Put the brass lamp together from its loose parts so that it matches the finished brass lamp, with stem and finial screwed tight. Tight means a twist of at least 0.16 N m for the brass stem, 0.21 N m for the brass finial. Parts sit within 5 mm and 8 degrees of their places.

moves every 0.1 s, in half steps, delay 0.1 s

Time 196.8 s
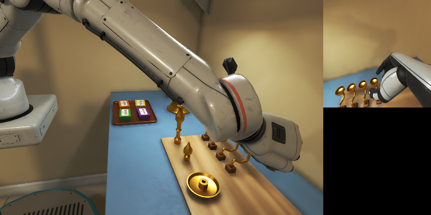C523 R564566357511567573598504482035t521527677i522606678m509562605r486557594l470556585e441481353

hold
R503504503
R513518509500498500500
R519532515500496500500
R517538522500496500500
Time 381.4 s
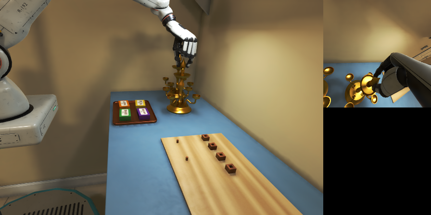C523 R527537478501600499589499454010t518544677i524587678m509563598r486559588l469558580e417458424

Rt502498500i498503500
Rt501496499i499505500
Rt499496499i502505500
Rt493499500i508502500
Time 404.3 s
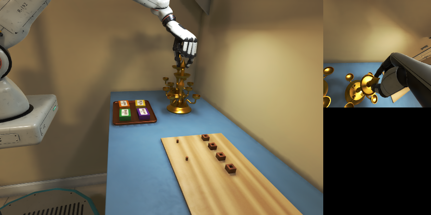C523 R527537478501600499589499454010t519544678i523587678m509563599r486559588l469557580e417458424

Rt501496499i500506500
Rt499497499i502505500
Rt492499500i508502500
Rt485504500i513497500
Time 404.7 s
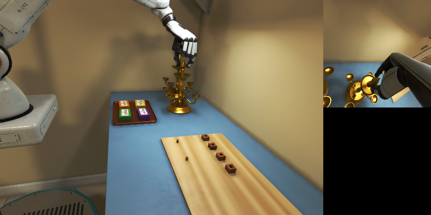C523 R527537479501600499589499454016t518540677i526592678m509563599r486559588l469557580e417458424

Rt483508500i515492500
Rt489510500i510491500
Rt500511500i502490499
Rt509514499i495487497
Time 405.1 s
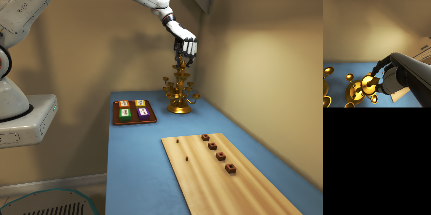C523 R527537479501600499589499454000t502551677i540582678m509563599r486559588l469557580e417458424

Rt512514498i492486495
Rt513509499i494490496
Rt514508499i495491496
Rt514509498i495491496
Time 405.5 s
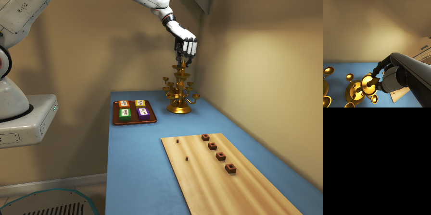C523 R527537479501600499589499454000t506551677i536581678m509563599r486559588l469557580e417458424

Rt514511497i494490495
Rt514512496i493489495
Rt515513496i493489495
Rt515515495i494488495
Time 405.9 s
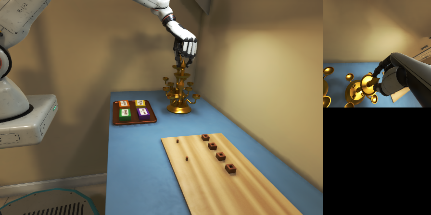C523 R527537478501600499589499454006t511546677i531585678m509563599r486559588l469557580e417458424

Ri495487495
Rt512517495
Rt505499500i497502500
Rt504497499i499505500
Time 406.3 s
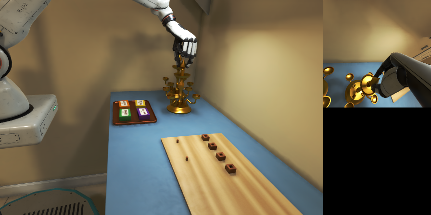C523 R527537478501600499589499454011t519543677i522587678m509563599r486559588l469557580e417458424

Rt502496499i500505500
Rt496499500i505503500
Rt487502500i511499500
Rt483507500i515494500
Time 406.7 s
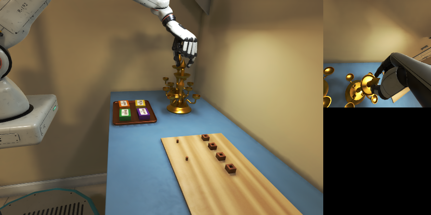C523 R527537479501600499589499454016t518540677i526592678m509563599r486559588l469557580e417458424

Rt485509500i513492500
Rt495510500i505491500
Rt505512499i497488498
Rt512515498i493485496
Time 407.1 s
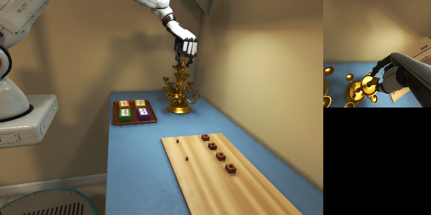C523 R527537479501600499589499454000t502551677i540582678m509563599r486559588l469557580e417458424

Rt514510500i494490497
Rt514509499
Rt514509499i494491496
Rt515510497i494490495
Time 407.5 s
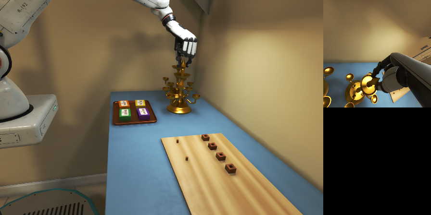C523 R527537479501600499589499454001t506550677i536581678m509563599r486559588l469557580e417458424

Rt515511497i493490495
Rt516512496i493489495
Rt516514496i493488495
Rt517515495i495487495
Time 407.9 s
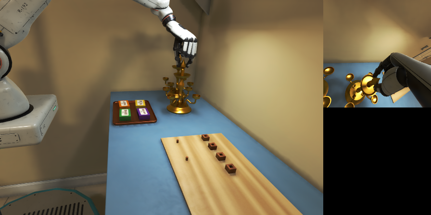C523 R527537479501600499589499454007t510546677i528585678m509563599r486559588l469557580e417458424

Ri497487495
Rt510499500i496503500
Rt509497500i497505500
Rt508496500i499506500
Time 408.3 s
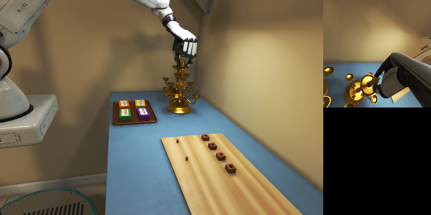C523 R527537478501600499589499454013t518542677i522589678m509563599r486559588l469557580e417458424

Rt500498500i503504500
Rt491500500i509501500
Rt484505500i514496500
Rt484509500i515492500
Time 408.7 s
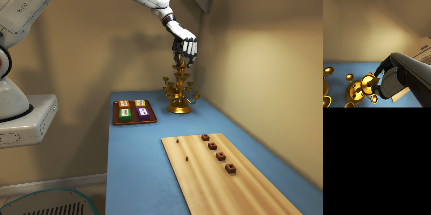C523 R527537479501600499589499454015t514541677i529592678m509563599r486559588l469557580e417458424

Rt491509500i508491500
Rt502511500i500489499
Rt510514499i494486497
Rt512515498i493486495
